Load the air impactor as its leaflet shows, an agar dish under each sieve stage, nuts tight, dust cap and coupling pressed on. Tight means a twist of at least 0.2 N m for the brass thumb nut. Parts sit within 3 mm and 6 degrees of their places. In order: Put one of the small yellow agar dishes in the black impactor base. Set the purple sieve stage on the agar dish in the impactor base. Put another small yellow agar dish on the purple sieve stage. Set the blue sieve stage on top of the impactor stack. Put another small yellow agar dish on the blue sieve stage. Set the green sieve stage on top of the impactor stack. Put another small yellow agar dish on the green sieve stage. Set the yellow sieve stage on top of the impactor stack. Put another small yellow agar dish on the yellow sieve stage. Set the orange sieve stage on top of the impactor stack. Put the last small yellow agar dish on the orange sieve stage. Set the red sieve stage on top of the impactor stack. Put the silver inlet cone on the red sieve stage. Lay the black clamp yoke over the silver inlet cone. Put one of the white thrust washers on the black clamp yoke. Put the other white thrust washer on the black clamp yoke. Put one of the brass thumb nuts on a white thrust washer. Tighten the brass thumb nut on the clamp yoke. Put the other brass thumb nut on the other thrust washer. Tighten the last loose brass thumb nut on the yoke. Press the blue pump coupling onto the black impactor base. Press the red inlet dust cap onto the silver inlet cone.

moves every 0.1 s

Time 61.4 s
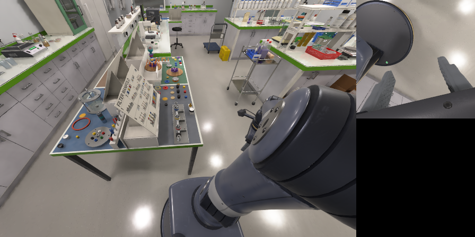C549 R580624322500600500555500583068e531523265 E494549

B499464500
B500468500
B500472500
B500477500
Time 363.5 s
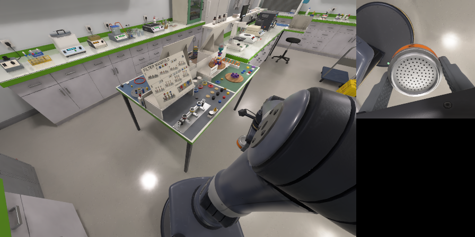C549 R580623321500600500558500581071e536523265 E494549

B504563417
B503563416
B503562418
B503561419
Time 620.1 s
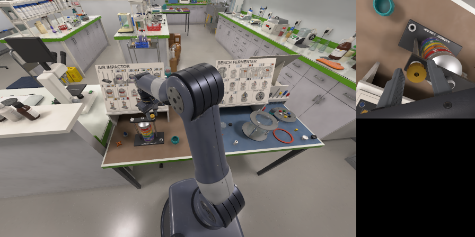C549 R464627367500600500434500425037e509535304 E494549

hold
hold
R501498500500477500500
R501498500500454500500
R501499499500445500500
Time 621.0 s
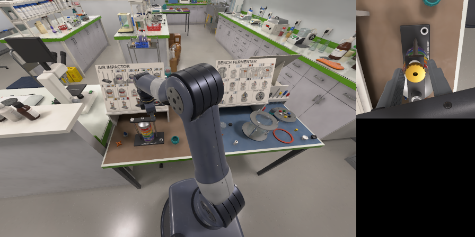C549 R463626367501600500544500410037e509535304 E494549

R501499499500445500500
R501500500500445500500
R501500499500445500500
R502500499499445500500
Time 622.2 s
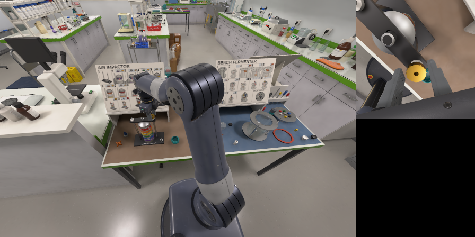C549 R463626367500600500521500598037e509535304 E494549

R502499499500445500500
R501499499500446500500
R501499500500445500500
R501500500500444500500
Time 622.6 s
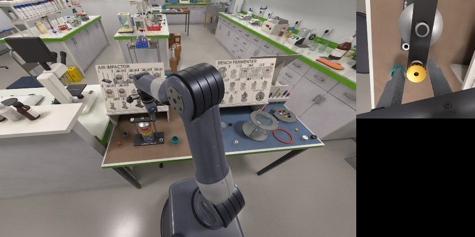C549 R463626367500600500442500582037e509535304 E494549

R501500500500444500500
R501499499500445500500
R501499499500445500500
R501499499500445500500
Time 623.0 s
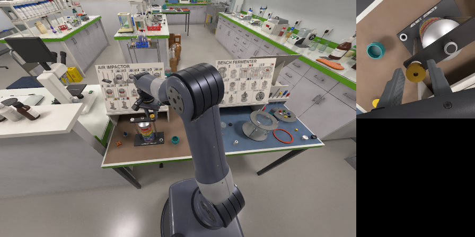C549 R463626367500600500401500513037e509535304 E494549

R501500499500448500500
R501500500500467500500
hold
hold
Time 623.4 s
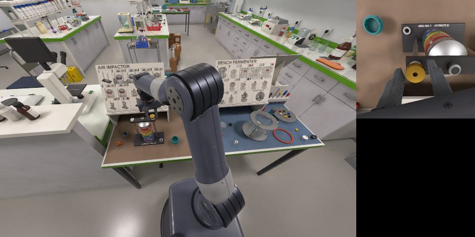C549 R463627367500600500407500463037e509535304 E494549

R501499499500500500480
hold
hold
hold
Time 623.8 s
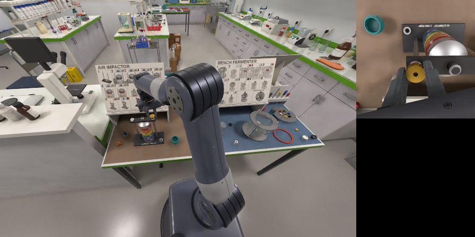C549 R463627367501600500407500463026e509535304 E494549

hold
hold
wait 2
R501499499500523501500
R501499499500546501500
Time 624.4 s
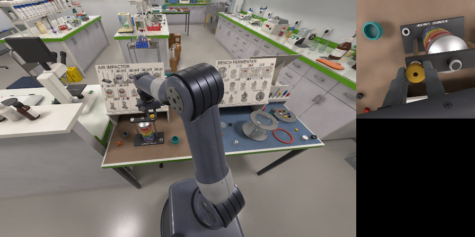C549 R463627367500600500401500486026e509535304 E494549

R501499499500555500500
R501499499500555500500
R501499499500556500500
R501499499500556500500
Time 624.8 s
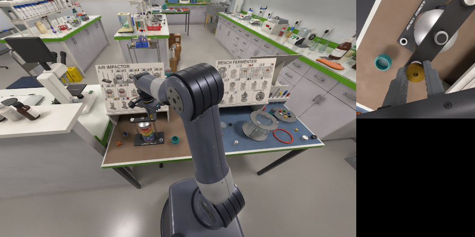C549 R463627367500600500422500563026e509535304 E494549

R502500499500555500500
R502500499500555500500
R502500499500556500500
R502499499500556500500
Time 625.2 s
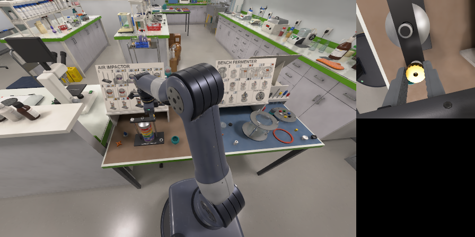C549 R463627367500600500494500600026e509535304 E494549

R502499499500554500500
R502500499500555500500
R502500498500555500500
R502500498500555500500
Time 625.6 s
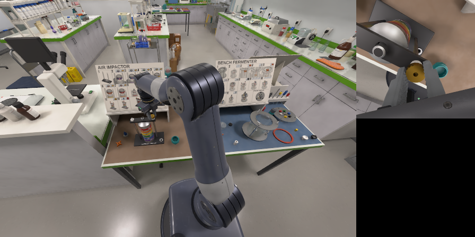C549 R463627367500600500570500572026e509535304 E494549

R502500498500554499500
R502500498500555499500
R502500498500555500500
R501500498500555500500
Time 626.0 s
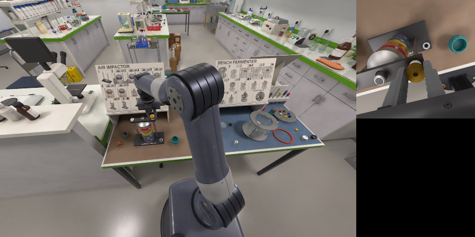C549 R463627367500600500600500498026e509535304 E494549

R501500498500555500500
R501500498500556500500
R501500498500556500500
R501500498500554500500
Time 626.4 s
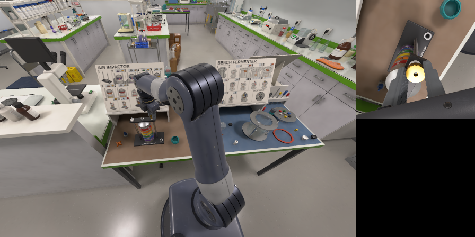C549 R463627367500600500565500424026e509535304 E494549

R501500498500555500500
R501499498500555500500
R501499498500555500500
R501499498500554500500
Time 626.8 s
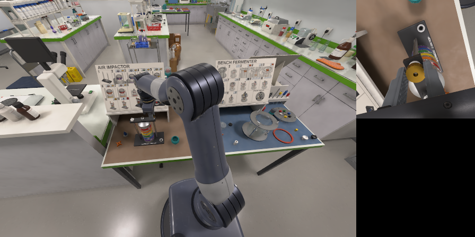C549 R463627367500600500489500401026e509535304 E494549

R501499498500555500500
R501500498500552500514
R501499498500532500511
R501499499500512500500
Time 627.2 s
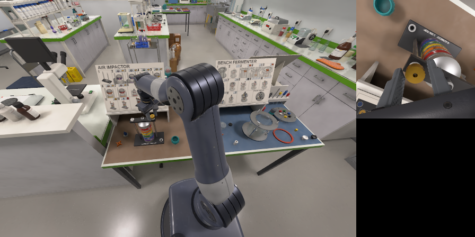C549 R463627367500600500436500423037e509535304 E494549

hold
hold
hold
R501500499500476500500
R501500500500453500500
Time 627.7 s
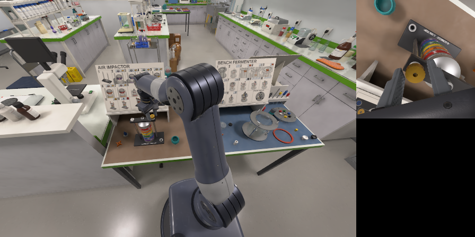C549 R463627367500600500446500416037e509535304 E494549

R501499500500446500500
R501499500500446500500
R501499500500445500500
R501499500500445500500
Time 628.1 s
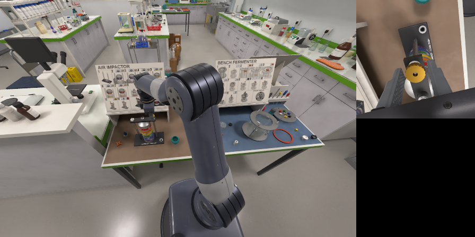C549 R463627367501600500525500403037e509535304 E494549

R501499499500445501500
R501499499500445500500
R501499499500445500500
R501499500499445500500
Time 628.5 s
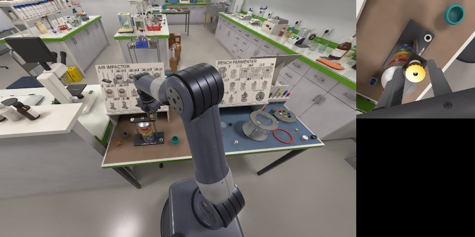C549 R463627367500600500588500453037e509535304 E494549

R501499500500445500500
R501500499500445500500
R501500498500445500500
R501500499500445500500
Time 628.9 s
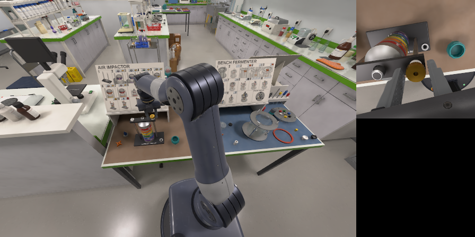C549 R463627367500600500597500523037e509535304 E494549

R501499500500445500500
R502499500500445500500
R502499500500445500500
R501499499500445500500
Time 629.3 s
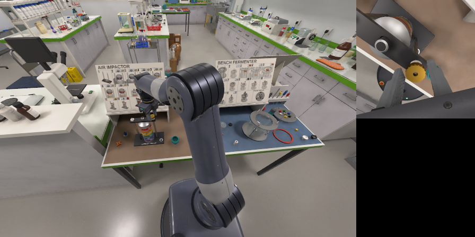C549 R463627367500600500548500587037e509535304 E494549

R501499499500445500500
R501500499500445500500
R501500499500445500500
R501499499500446500500
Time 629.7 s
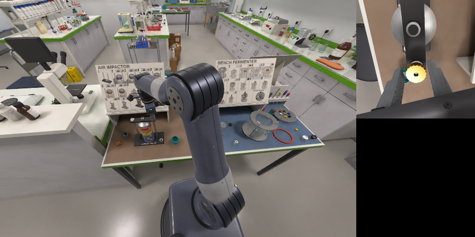C549 R463627367500600500468500595037e509535304 E494549

R501499499500445500500
R501499500500445500500
R501499500500445500500
R501499500500444500500
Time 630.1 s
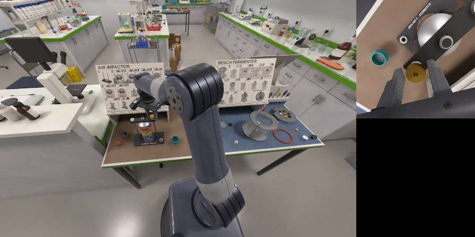C549 R463627367500600500409500541037e509535304 E494549

R501499500500445500500
R501499500500449500500
R501499499500468501500
hold
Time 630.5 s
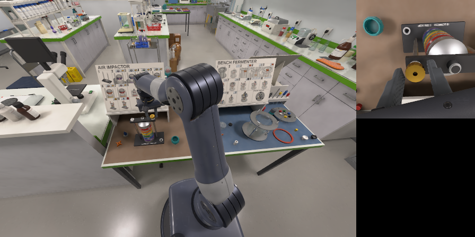C549 R463627367500600500407500464037e509535304 E494549

hold
R502499500500500500480
hold
hold
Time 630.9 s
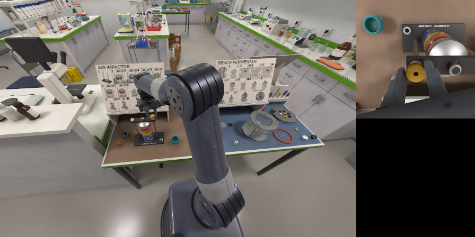C549 R463627367500600500407500462026e509535304 E494549

R501500499
hold
hold
R501500499500523500500
R501500499500546500500
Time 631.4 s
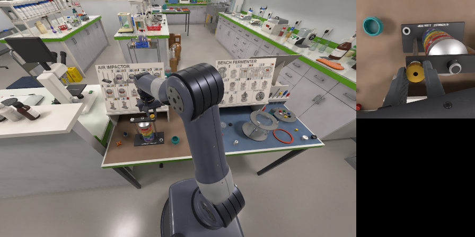C549 R463627367500600500403500475025e509535304 E494549

R501500499500555500500
R501500499500555500500
R501500499500555500500
R501500499500555500500
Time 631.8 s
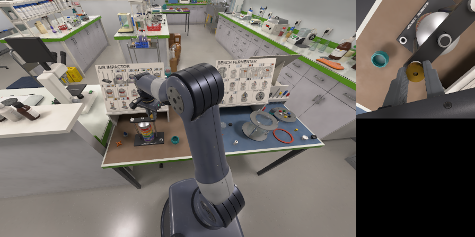C549 R463627367500600500416500554025e509535304 E494549

R501500499500555500500
R501500499500554500500
R501500499500556500500
R501500499500555500500
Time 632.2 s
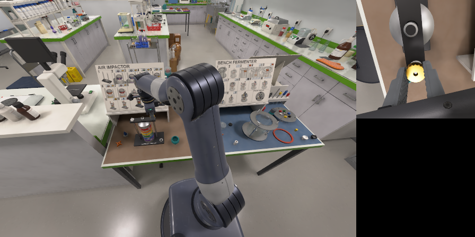C549 R463627367500600500483500598025e509535304 E494549

R501500499500556500500
R501500500500555500500
R501500500500555500500
R501501500500555500500
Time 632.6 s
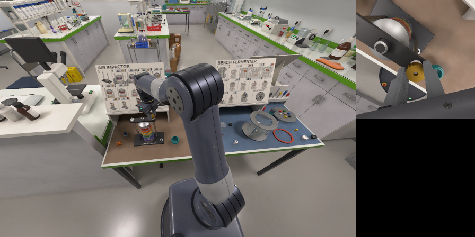C549 R463627367500600500561500579025e509535304 E494549

R501501499500556500500
R501501499500556500500
R501501499500555500500
R502501500500555500500
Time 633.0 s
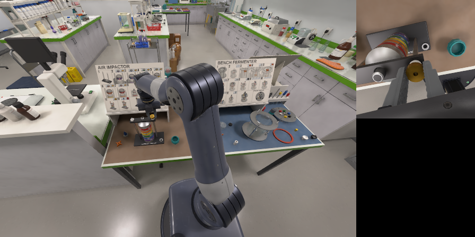C549 R463627367500600500600500507025e509535304 E494549

R501501500500554500500
R501501500500555500500
R501501499500555500500
R501501499500555500500
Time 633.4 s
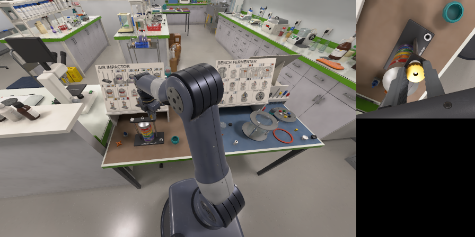C549 R463627367500600500573500432025e509535304 E494549

R501501499500555500500
R501501499500556500500
R501501499500556500500
R501501499500555500500
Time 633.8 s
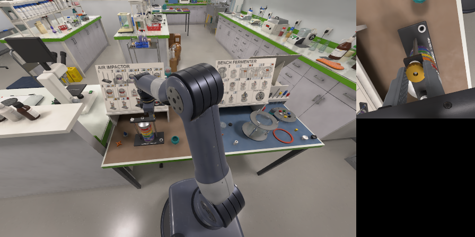C549 R463627367500600500499500400025e509535304 E494549

R501501499500555500500
R501501499500551500515
R501501499500532500512
R501501499500512500500
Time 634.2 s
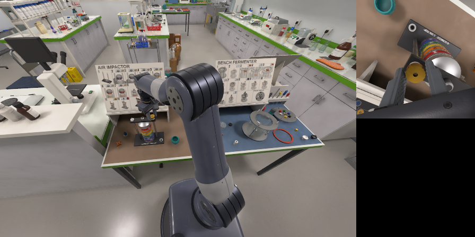C549 R463627367500600500436500423036e509535304 E494549

hold
hold
hold
R501499500500477500500
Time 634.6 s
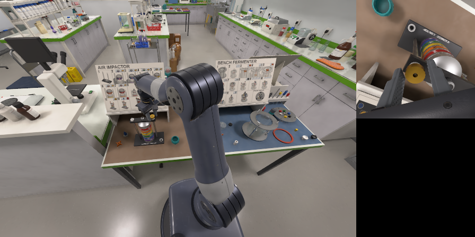C549 R463627367500600500435500424037e509535304 E494549

R501499500500454500500
R502499499500445500500
R502499499500444500500
R502499499500444500500
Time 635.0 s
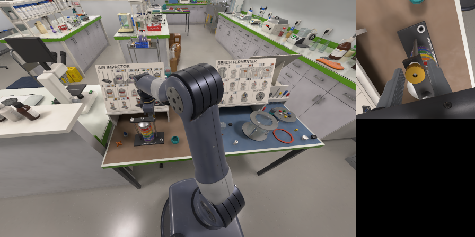C549 R464627367501600500514500401037e509535304 E494549

R501499499500444500500
R501499499500445501500
R501499500500446501500
R501499500500445500500
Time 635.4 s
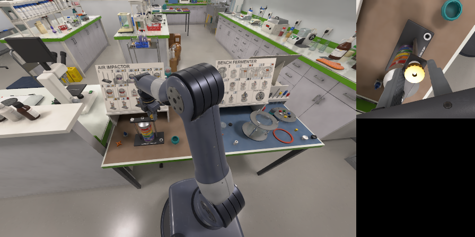C549 R463627367500600500583500444037e509535304 E494549

R501499499500445500500
R501500499500445500500
R501500499500446500500
R501500499500444500500
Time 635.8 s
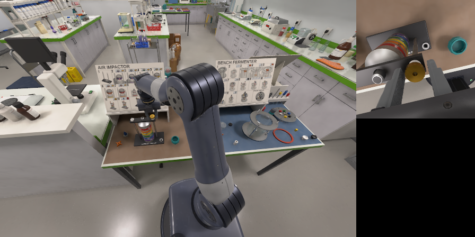C549 R463627367500600500597500523037e509535304 E494549

R501499500500445500500
R501499500500445500500
R501499499500446500500
R501499499500445500500
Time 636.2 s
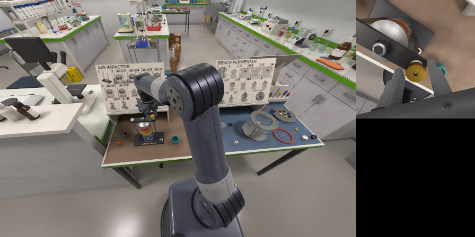C549 R463627367500600500549500587037e509535304 E494549

R501499499500445500500
R501499500500445500500
R501499500500444500500
R501500500500445500500
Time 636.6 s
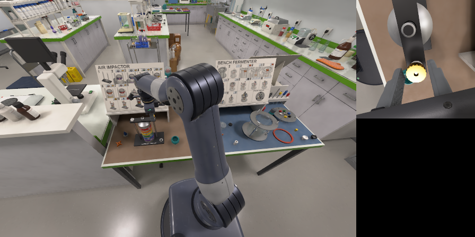C549 R463627367500600500469500595037e509535304 E494549

R501500499500446500500
R501499499500445500500
R501499499500444500500
R501500500500445500500
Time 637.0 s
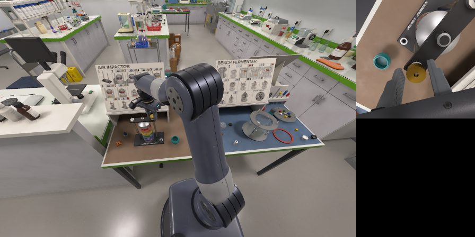C549 R463627367500600500409501541037e509535304 E494549

R501500500500445500500
R501499500500445501500
R501498499500449501500
R501499499500468500500
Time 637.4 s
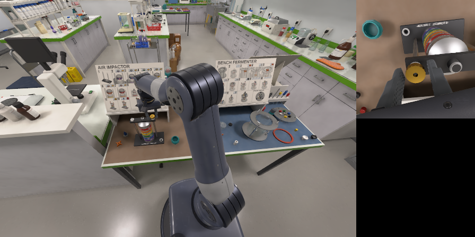C549 R463627367500600500406500467037e509535304 E494549

R501499500500489500500
hold
R502499499500500500480
hold
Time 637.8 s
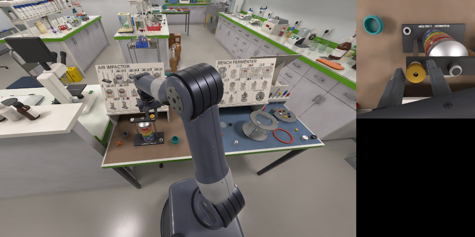C549 R463627367500600500407500463031e509535304 E494549

hold
hold
hold
hold
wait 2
